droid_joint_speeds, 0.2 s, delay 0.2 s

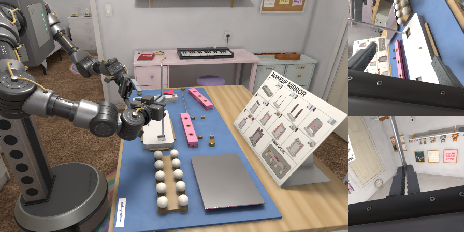R joints 34 65 -50 70 -3 56 63, 584 -460 1023, 60 80 0, -80 60 0, 7. L joints 33 -12 -48 77 -31 -32 123, 502 -271 940, 34 -85 -40, -26 33 -91, 110. Torso joints 784. Base. Camera 447 -1246 1386, 20 85 -48, 97 -23 0

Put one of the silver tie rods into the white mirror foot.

[0.01, -0.03, -0.02, -0.05, -0.01, 0.02, -0.02, 1.00, 0.00, 0.00, 0.00, 0.00, 0.00, 0.00, 0.00, 0.00, 0.000, 0.000, 0.000, 0.00]
